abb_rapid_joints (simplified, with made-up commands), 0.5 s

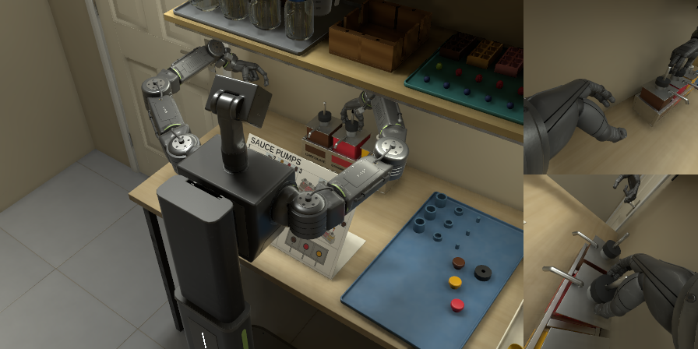R joints 89 16 -81 57 107 -67 -39, 626 -4 196, 0 -1 -100, 23 97 -1, 54, tips 12 6 104, 20 72 105, 6 72 105, -8 34 56, -18 32 50. L joints 99 66 -98 67 139 -63 -11, 580 359 243, -16 -62 -77, -97 25 0, 49, tips 13 -8 104, 20 -70 106, 5 -70 106, -8 -34 55, -18 -33 50. Torso joints 734. Base. Camera -767 -805 1391, 56 50 -66, 62 -78 -6
T_ROB_R: MoveAbsJ [89.1,16.1,-81.1,56.9,106.9,-67.2,-39.3], v10, fine, tool0;
T_ROB_R: g_MoveTo 53.7;
T_ROB_R: Set_thumb [12.3,6.0,104.4];
T_ROB_R: Set_index [20.2,72.5,105.4];
T_ROB_R: Set_middle [5.7,72.2,105.3];
T_ROB_R: Set_ring [-8.2,33.6,55.6];
T_ROB_R: Set_little [-17.9,32.5,49.7];
T_ROB_L: MoveAbsJ [98.9,65.7,-98.1,67.1,139.3,-63.0,-10.9], v10, fine, tool0;
T_ROB_L: g_MoveTo 49.0;
T_ROB_L: Set_thumb [12.6,-8.4,104.5];
T_ROB_L: Set_index [20.3,-69.7,105.7];
T_ROB_L: Set_middle [5.3,-70.2,105.5];
T_ROB_L: Set_ring [-8.2,-33.9,55.5];
T_ROB_L: Set_little [-17.8,-32.6,49.9];
Set_torso [733.7];
Set_base [0.0,0.0,0.0];

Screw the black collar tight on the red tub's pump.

T_ROB_R: MoveAbsJ [89.2,16.1,-81.1,56.9,106.8,-67.2,-39.2], v10, fine, tool0;
T_ROB_R: g_MoveTo 36.8;
T_ROB_R: Set_thumb [12.4,14.4,104.4];
T_ROB_R: Set_index [20.2,63.2,105.4];
T_ROB_R: Set_middle [5.6,63.0,105.4];
T_ROB_R: Set_ring [-8.2,33.6,55.1];
T_ROB_R: Set_little [-17.8,32.5,49.7];
T_ROB_L: g_MoveTo 48.8;
T_ROB_L: Set_thumb [12.9,-7.7,104.5];
T_ROB_L: Set_index [20.3,-69.5,105.7];
T_ROB_L: Set_middle [5.2,-70.3,105.5];
T_ROB_L: Set_little [-17.5,-32.5,49.8];
Set_base [-0.1,0.0,0.0];
